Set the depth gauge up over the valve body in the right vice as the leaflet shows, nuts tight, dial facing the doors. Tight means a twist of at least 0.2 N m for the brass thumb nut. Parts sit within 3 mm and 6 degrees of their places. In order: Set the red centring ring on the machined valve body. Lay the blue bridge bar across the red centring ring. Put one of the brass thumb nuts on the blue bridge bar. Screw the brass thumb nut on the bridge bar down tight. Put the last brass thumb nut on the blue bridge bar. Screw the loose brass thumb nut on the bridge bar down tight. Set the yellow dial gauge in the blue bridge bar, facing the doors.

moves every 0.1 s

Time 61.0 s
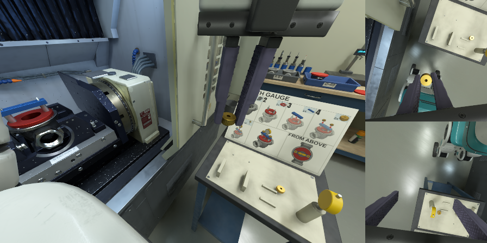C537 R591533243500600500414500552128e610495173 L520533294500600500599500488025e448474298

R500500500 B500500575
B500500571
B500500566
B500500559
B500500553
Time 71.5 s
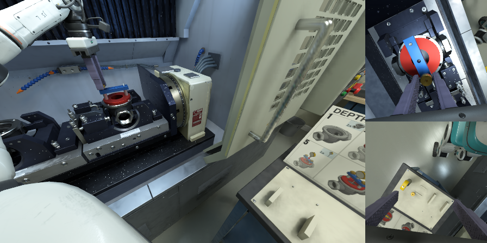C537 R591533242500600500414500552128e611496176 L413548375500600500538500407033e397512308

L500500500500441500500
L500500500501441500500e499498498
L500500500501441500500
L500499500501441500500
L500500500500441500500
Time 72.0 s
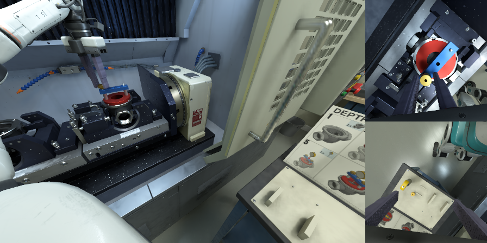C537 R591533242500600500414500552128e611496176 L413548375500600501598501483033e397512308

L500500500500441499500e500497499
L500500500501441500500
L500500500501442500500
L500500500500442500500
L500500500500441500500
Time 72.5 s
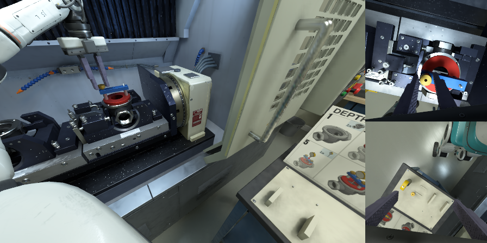C537 R591533242500600500414500552128e611496176 L413548375500600500559500581033e397512308

L501500500500441500500
L500500500501441500500
L500500500501441500500
L500500500500441499500
L500500500500441499500
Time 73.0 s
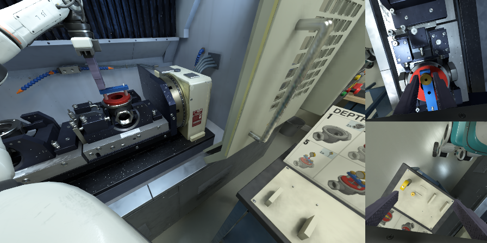C537 R591533242500600500414500552128e611496176 L413548375500600500443500582033e396512308

L500500500500445500500
L500500500500466500500
L500500500500488500500
hold
hold
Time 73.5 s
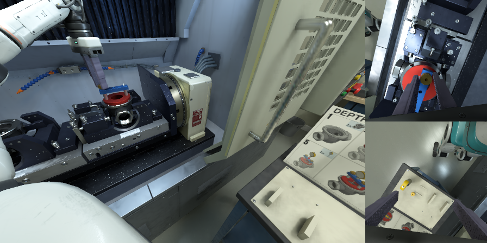C537 R591533242500600500414500552128e611496176 L413548375500600500414500552033e397512308

L500500500500501500467
hold
L500500500500500500500
hold
hold
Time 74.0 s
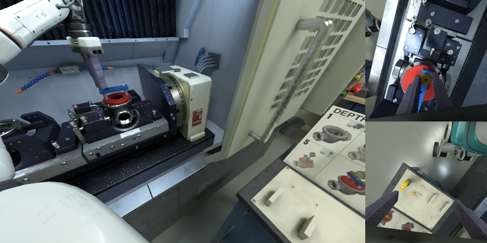C537 R591533242500600500414500552128e611496176 L413548375500600500415500552025e397512308

hold
L500500500500504500500
L500500500500525500500e500497499
L500500500500547500500
L500500500500557500500
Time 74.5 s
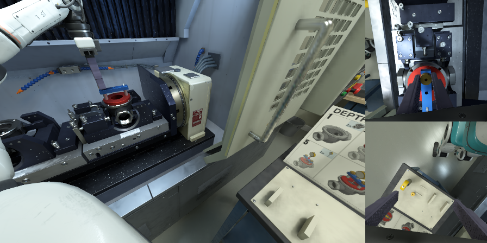C537 R591533242500600500414500552128e611496176 L413548374500600500448500586025e396512308

L500500500500559501500
L500500500500559501500
L500500500499559500500
L500500501499559500500e502498500
L500500501500559501500
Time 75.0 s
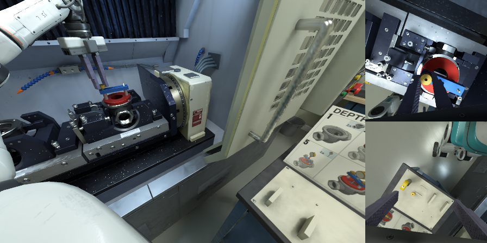C537 R591533242500600500414500552128e611496176 L413548374500600500555500584025e397513309

L500500501500559500500
L500500501500559500500
L500500501500559500500
L500501501500559500500e500498499
L500501501500559501500
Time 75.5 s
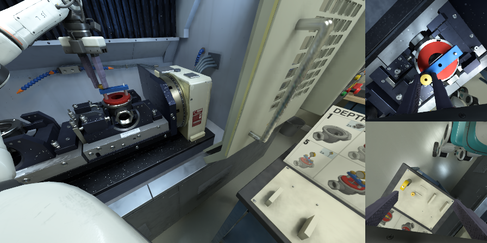C537 R591533242500600500414500552128e611496176 L413548374500600500600500498025e396513309

L501500502500559501500
L501500502500559500500
L501501501500559500500
L501501501500559500500e500498500
L501500501500559500500
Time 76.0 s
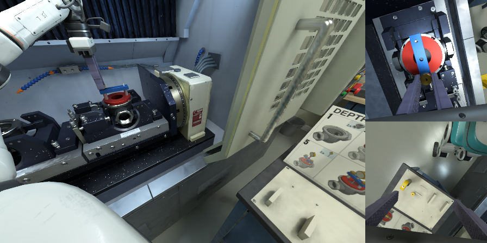C537 R591533242500600500414500552128e611496176 L413548374500600500542500409025e397513309

L502500501500559500500
L502500501500559500500
L502500501500559500500e500498499
L502500501500559500500
L502500500499559500500
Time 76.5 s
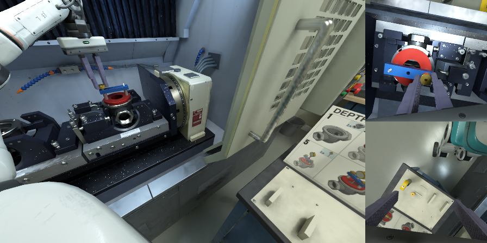C537 R591533242500600500414500552128e611496176 L413548375500600501429500430025e396513309

L501500500499560500500
L501500500500560500500e500498499
L501500500500555501500
L501500500500534501500
hold
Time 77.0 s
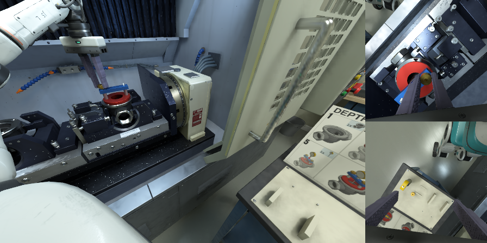C537 R591532242500600500414500552128e611496176 L413548375500600501400500509025e397513309

L500500500500502500500
hold
hold
L500500500500500501510
L500500500500500501508
hold
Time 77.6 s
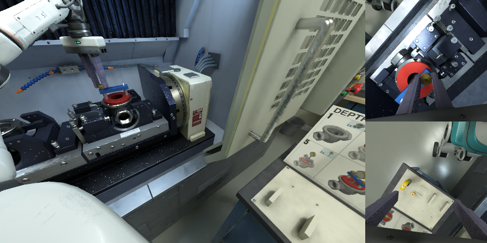C537 R591532242500600500414500552128e611496176 L413548375500600501400500510025e396513309

hold
hold
hold
L500500500500495500500
L500500500500475500500
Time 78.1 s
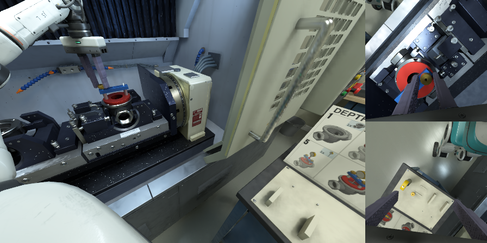C537 R591532242500600500414500552128e611496176 L413548375500600501400500507033e396513309

L500500500500453500500
L500500500500443500500
L500500500501441499500e498498498
L500500500501441499500
L500500499500441500500
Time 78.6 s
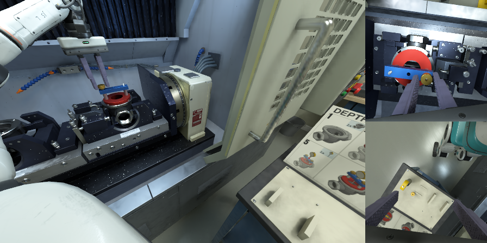C537 R591533242500600500414500552128e611496176 L413548375500600501442501419033e396513309

L500501500500441500500
L501500500501441500500e500498500
L500500500501441499500
L500500500501441499500
L500500500500441500500e501496499
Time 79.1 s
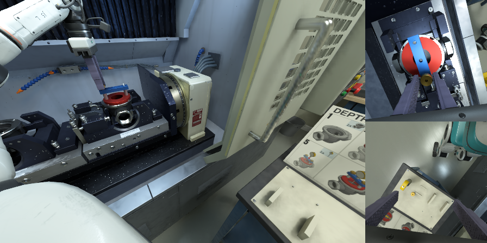C537 R591533242500600500414500552128e611496176 L413548375500600501548501412033e396513309

L500500500500441500500
L500500500501441500500
L500501500501442500500
L500500500500442500500
L500500500500441499500e500497499
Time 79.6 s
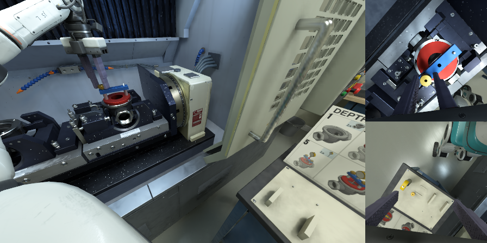C537 R591533242500600500414500552128e611496176 L413548374500600500600500504033e397512308

L500500500501441500500
L500500500501441500500
L500500500500441500500
L500500500500441500500
L500500500501441500500
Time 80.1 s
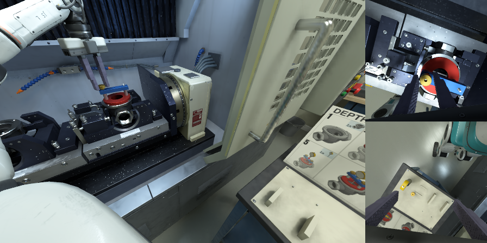C537 R591533242500600500414500552128e611496176 L413548374500600500539500592033e396512308

L500500499501441500500
L500500499500441499500
L500500500500441499500
L500501500500441500500
L499501500500445500500
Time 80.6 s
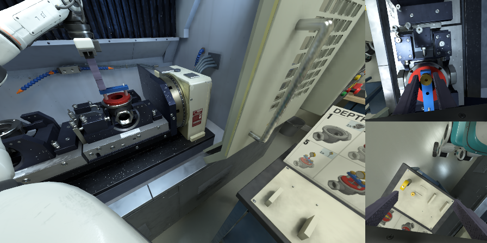C537 R591533242500600500414500552128e611496176 L413548374500600501443499582033e396513308

L499500500500466500500
L500500500500488500500
hold
hold
L500500500500501500467
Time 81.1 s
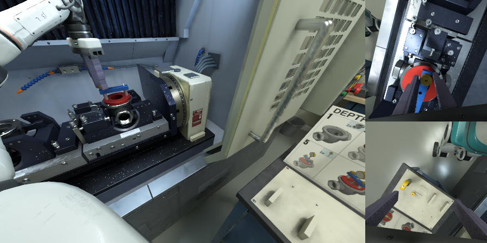C537 R591533242500600500414500552128e611496176 L413549374500600501414499552033e396513308

hold
hold
hold
hold
hold
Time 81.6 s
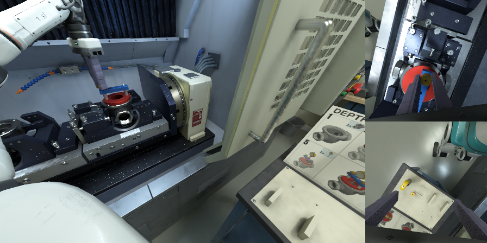C537 R591533242500600500414500552128e611496176 L413549374500600500415499552025e396513308

L500500500500504500500
L500500500500525500500e500498499
L500500500499547500500
L500500500499556500500
L500500500500558500500
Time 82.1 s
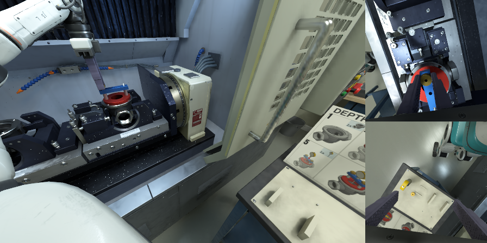C537 R591533242500600500414500552128e611496176 L413549374500600500458500591025e396513308

L500500500500559500500e499500499
L500500500499559500500
L500500500499559500500
L500500500500559500500
L501500500500559500500
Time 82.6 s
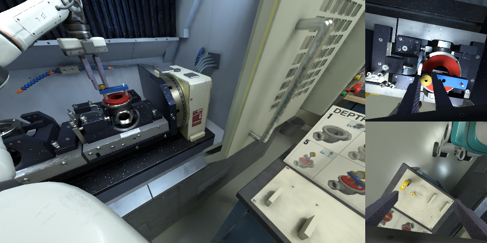C537 R591533242500600500414500552128e611496176 L413549374500600501572500570025e396514308

L500500500499559501500e501498499
L500500500499560501500
L500500500499559500500
L500500500500559500500
L500500500500559500500
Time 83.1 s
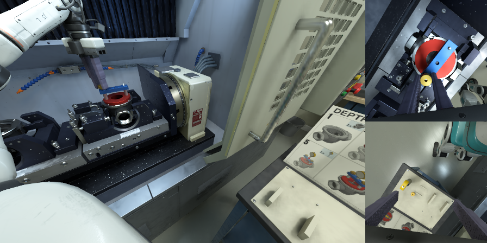C537 R591533242500600500414500552128e611496176 L413549374500600500594500466025e396514309

L501500500500559501500e500498499
L501500500500559501500
L500500500500559500500
L500500500499559500500
L500500500500559501500e500499500
